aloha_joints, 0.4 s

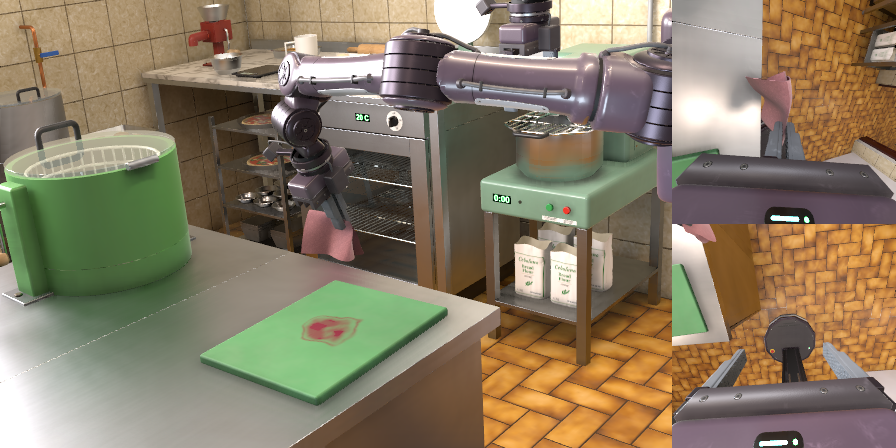R joints 162 4 -124 107 -37 61 -159, 374 30 1152, 0 0 -100, 0 -100 0, 110. L joints 101 32 -113 53 -72 38 115, 630 236 958, 0 -39 -92, 0 -92 39, 5. Torso joints 711. Camera -352 1247 1443, 66 -67 -33, -73 -68 -9
[1.765, 0.564, -1.965, 0.934, -1.255, 0.671, 2.011, 0.04, 2.827, 0.065, -2.170, 1.866, -0.639, 1.057, -2.774, 1.00, 0.711]

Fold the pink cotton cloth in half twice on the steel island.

[1.672, 0.568, -1.917, 0.937, -1.181, 0.647, 2.033, 0.04, 2.827, 0.065, -2.169, 1.866, -0.639, 1.057, -2.773, 1.00, 0.711]
